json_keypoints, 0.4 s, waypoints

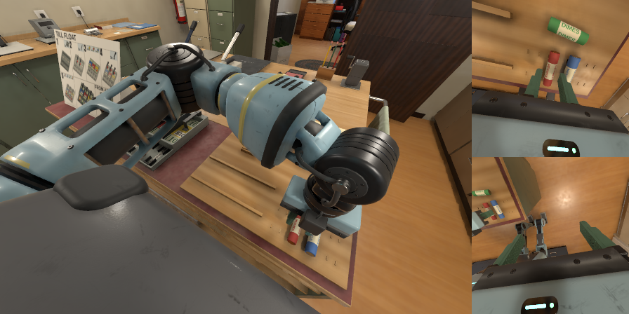R 322 -288 258, 0 0 -100, 0 -100 0, 110. L 362 -18 48, 0 0 -100, 0 -100 0, 32. Base. Head 32 49. Camera 189 41 404, 56 35 -75, 52 -85 0
{"right": {"points": [321.9, -288.3, 377.5, 322.0, -223.3, 257.5, 322.0, -353.3, 257.5]}, "left": {"points": [362.7, -18.1, 168.2, 362.6, -44.2, 48.2, 362.3, 8.2, 48.2]}, "base": [0.0, 0.0, 0.000], "head": [0.551, 0.850]}

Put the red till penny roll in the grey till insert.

{"right": {"points": [322.0, -288.2, 377.5, 322.1, -223.2, 257.5, 322.1, -353.2, 257.5]}, "left": {"points": [365.5, -16.5, 144.0, 365.8, -40.7, 24.2, 365.6, 5.7, 23.8]}, "head": [0.549, 0.850]}
